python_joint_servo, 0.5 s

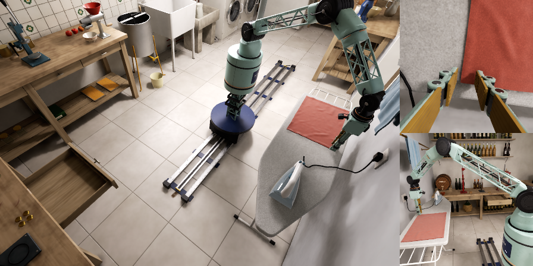R joints 30 56 71 0 53 -31, 859 -485 919, -1 1 -100, 0 100 1, 38. Torso joints 154. Base. Camera 631 -1543 1864, -37 53 -76, 81 59 2
arm.servo_j([0.530, 0.978, 1.246, 0.004, 0.930, -0.535])
arm.gripper.move(0.038)
torso.move(0.154)
base.move(0.000, 0.000, 0.000)

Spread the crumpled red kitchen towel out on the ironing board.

arm.servo_j([0.519, 0.979, 1.284, 0.001, 0.878, -0.522])
arm.gripper.move(0.011)
